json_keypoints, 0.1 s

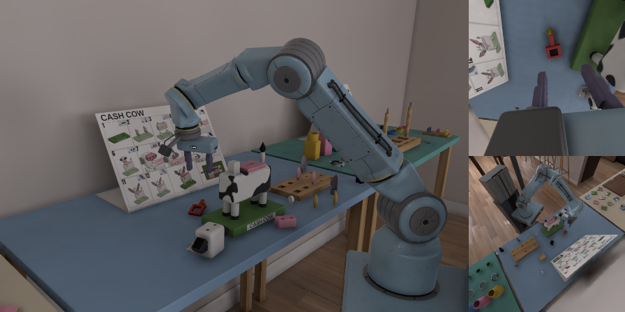R 614 -58 141, -1 -19 -98, -100 5 0, 49. Base. Camera 191 893 461, 29 -92 -27, -95 -31 2
{"arm": {"points": [615.5, -35.3, 259.3, 649.0, -59.5, 141.4, 579.9, -56.0, 141.4]}, "base": [0.0, 0.0, 0.000]}

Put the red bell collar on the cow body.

{"arm": {"points": [619.5, -33.4, 200.3, 653.2, -57.3, 82.4, 584.0, -54.2, 82.3]}}
